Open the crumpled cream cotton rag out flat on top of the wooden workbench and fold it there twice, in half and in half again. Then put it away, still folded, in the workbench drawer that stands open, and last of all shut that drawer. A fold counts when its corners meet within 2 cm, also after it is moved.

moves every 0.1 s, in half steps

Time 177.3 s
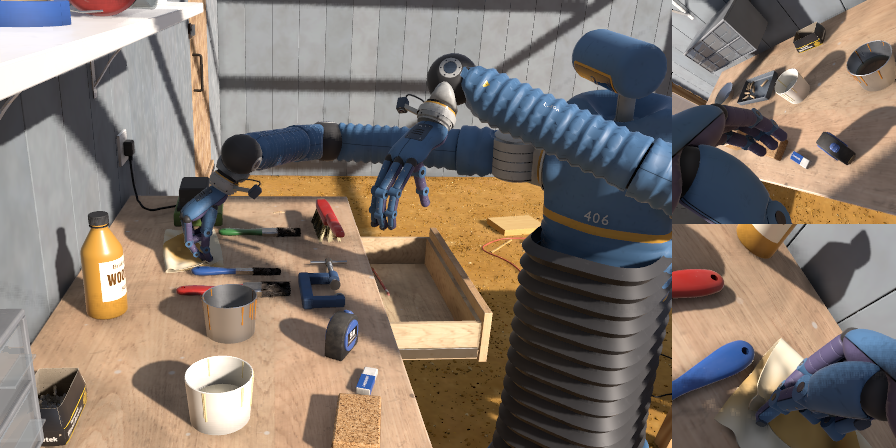C521 R435645577505600502408505460000t517537644i515546641m506538569r491536558e501606700 L533593510501600500565500576116t515527639i523389642m506389642r490388637e654576471

R508472499
R510482499
R505480496
R504484499
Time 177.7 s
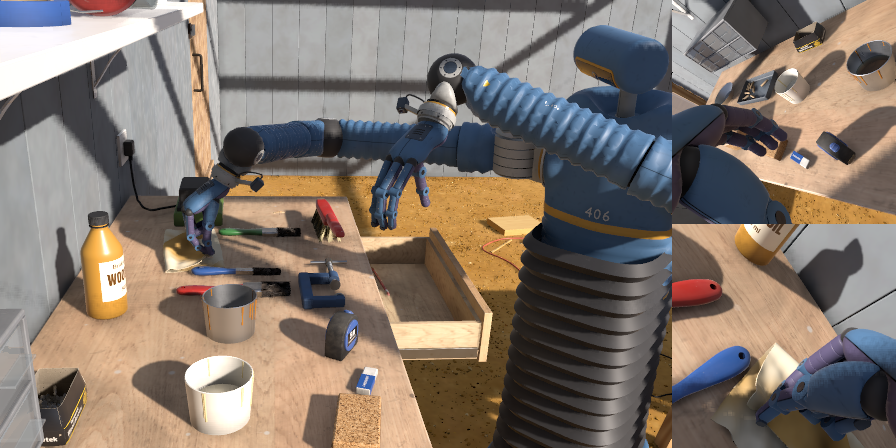C521 R436641576505600502408505460000t517537644i515546641m506538569r491536558e501604699 L533593510500600500565500576116t515527639i523389642m506389642r490388637e654575472

hold
hold
hold
R508492498
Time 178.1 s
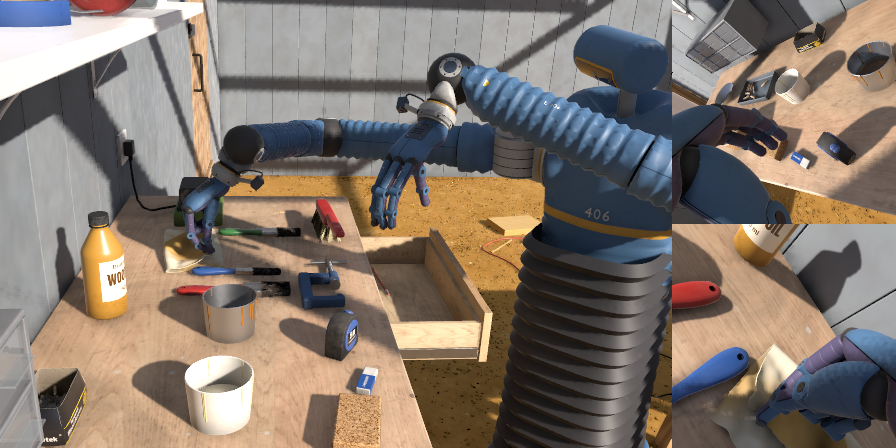C521 R436640576505600502408505460000t517537644i515546641m506538569r491536558e501604699 L533593510500600500565500576116t515527639i523389642m506389642r490388637e654575472

R514492498
R522492497
R528494495
R530502495
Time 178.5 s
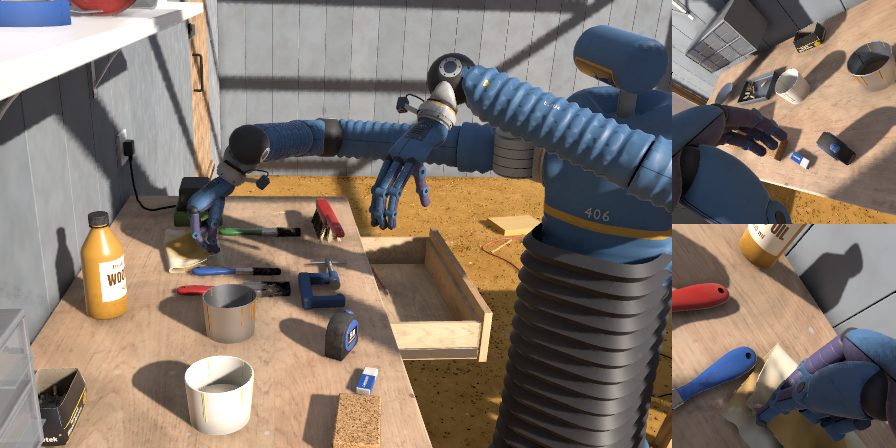C521 R440640576505600502408505460000t517537644i515546641m506538569r491536558e501604700 L533593510500600500565500576116t515527639i523389642m506389642r490388637e654575472

R528512495
R520514498
R514508498
hold
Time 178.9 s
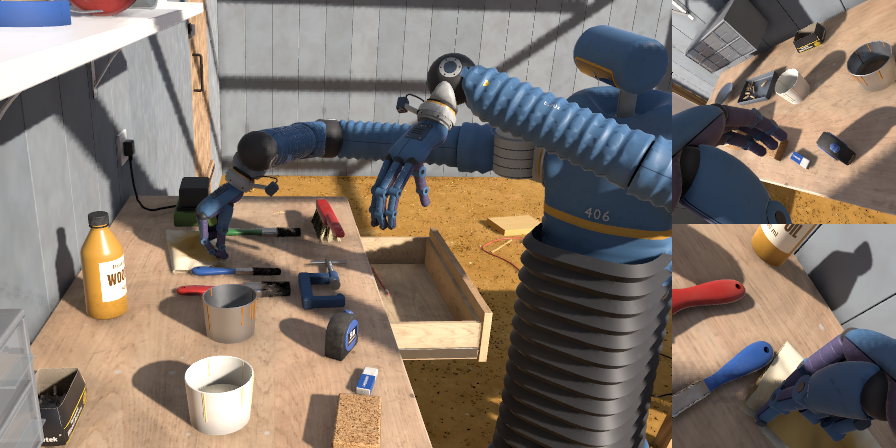C521 R444643575505600502408505461000t517537644i515546641m506538569r491536558e501605701 L533593510500600500565500576116t515527639i523389642m506389642r490388637e654575472

hold
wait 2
R504498501
R506500500
R504500501
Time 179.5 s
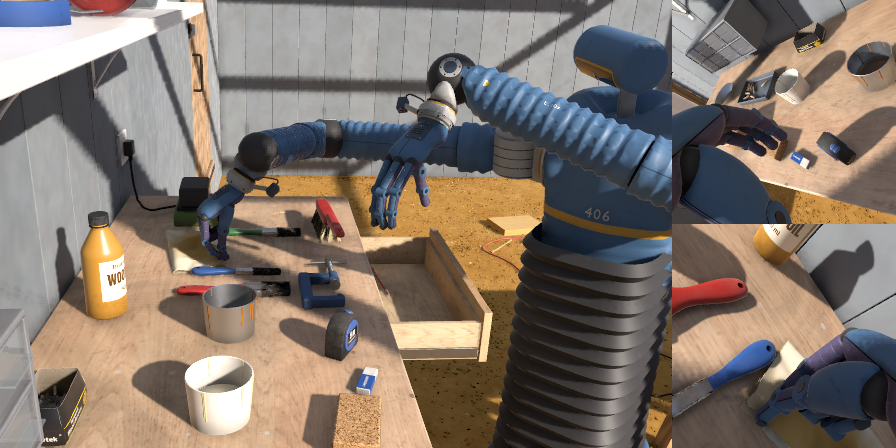C521 R445644575505600502408505461000t517537644i515546641m506538569r491536558e501605701 L533593510500600500565500576116t515527639i523389642m506389642r490388637e654575472

R504500501
R509498501t500519497i503483491m500498500r500499502
R511494503t499502500i501498498m500496505r500498506
R509494503t498491500i500509501m500498506r500496511
